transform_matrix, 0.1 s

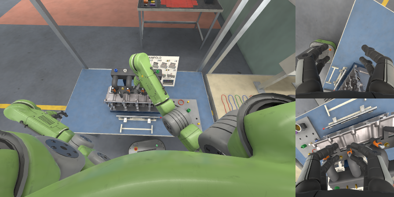R 457 -28 321, 0 -2 -100, 47 88 -2, 30, tips 18 -23 147, 18 23 147, -18 23 147, -18 -23 147. L 335 517 238, 0 -1 -100, 98 19 0, 84, tips 18 50 146, 18 -50 147, -18 -50 147, -18 50 147. Base. Camera 95 -8 926, 45 -7 -89, -14 -99 0
right matrix: -0.883 0.469 -0.003 0.457 0.469 0.883 -0.019 -0.028 -0.007 -0.018 -1.000 0.321; gripper: 0.030; thumb: 0.018 -0.023 0.147; index: 0.018 0.023 0.147; middle: -0.018 0.023 0.147; ring: -0.018 -0.023 0.147
left matrix: -0.185 0.983 0.001 0.335 0.983 0.185 -0.005 0.517 -0.005 0.000 -1.000 0.238; gripper: 0.084; thumb: 0.018 0.050 0.146; index: 0.018 -0.050 0.147; middle: -0.018 -0.050 0.147; ring: -0.018 0.050 0.147
base: 0.000 0.000 0.000

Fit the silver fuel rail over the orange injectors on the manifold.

right matrix: -0.974 0.226 -0.007 0.446 0.226 0.972 -0.062 -0.017 -0.007 -0.062 -0.998 0.309; gripper: 0.032; thumb: 0.018 -0.024 0.147; index: 0.018 0.024 0.147; middle: -0.018 0.024 0.147; ring: -0.018 -0.024 0.147
left matrix: -0.185 0.983 0.001 0.335 0.983 0.185 -0.005 0.518 -0.006 0.000 -1.000 0.237
base: 0.000 0.000 0.001
